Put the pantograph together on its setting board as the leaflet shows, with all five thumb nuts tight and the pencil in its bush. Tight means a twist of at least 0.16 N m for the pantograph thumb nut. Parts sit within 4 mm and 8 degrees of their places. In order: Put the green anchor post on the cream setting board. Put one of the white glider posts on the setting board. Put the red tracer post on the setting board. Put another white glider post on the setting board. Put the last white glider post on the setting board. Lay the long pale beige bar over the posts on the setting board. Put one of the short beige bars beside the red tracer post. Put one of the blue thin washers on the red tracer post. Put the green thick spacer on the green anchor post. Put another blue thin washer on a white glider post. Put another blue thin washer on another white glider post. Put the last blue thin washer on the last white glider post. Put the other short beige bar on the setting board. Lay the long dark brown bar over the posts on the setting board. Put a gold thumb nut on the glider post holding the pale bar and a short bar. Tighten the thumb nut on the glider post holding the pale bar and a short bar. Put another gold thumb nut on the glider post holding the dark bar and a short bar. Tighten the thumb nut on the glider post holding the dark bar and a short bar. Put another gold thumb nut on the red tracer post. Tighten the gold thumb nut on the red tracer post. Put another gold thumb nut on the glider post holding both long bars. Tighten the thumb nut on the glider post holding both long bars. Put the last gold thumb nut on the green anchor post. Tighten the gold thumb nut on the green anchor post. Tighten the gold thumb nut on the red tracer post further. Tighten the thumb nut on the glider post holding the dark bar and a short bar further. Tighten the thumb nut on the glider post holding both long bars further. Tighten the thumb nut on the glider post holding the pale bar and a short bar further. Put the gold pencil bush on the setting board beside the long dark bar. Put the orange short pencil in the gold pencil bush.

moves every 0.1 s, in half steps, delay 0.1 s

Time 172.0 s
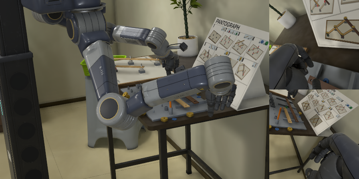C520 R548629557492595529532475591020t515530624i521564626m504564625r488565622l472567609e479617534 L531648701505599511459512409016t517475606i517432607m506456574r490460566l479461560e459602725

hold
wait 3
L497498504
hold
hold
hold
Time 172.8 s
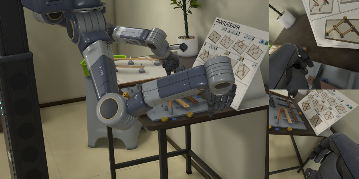C520 R548629557492595529532475591020t515530624i521564626m504564625r488565622l472567609e479617534 L531648701506599510459512409016t517475606i517432607m506456574r490460566l479461560e459602725

Lt502499501i499497502m500500501
Lt523487503i499481508m499499515r499500502l500500501
Lt542468497i501453506m498476543r498494531l500500513
Lt546451484i506440496m497425546r494455554l493483538
Lt526442470i507449485m499394513r491410538l482443540
Lt497448468i509470482m500413485r491403502l480420513
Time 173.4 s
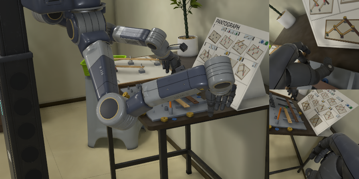C520 R548629557492595529532475591020t515530624i521564626m504564625r488565622l472567609e479617534 L531648701506599510459512409029t564439601i519378613m504413626r485441612l478456586e459602725

Lt489468479i505490492r499441483l484436492
Lt491486489m500495495r501481487l496469484
Lt498503503i495518516m500520514r502501500l500492493
Lt496519511i491550528m499567520r503540517l503516510
Lt486535514i492580523m501597488r506585501l511557512
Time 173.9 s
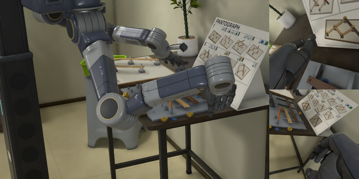C520 R548629557492595529532475591020t515530624i521564626m504564625r488565622l472567609e479617534 L531648701506599510459512409020t558400577i523368609m504361614r482364605l459381589e459602725

Lt472544505i496571510m502583460r507590466l517578485
Lt469541496i500542499m503543456r506556449l514561461
Lt479524493i501515497m501510477r503517461l510526462
Lt489511495i500505499l504503483
Lt496505497i500505499m500501494r500501495l502500494
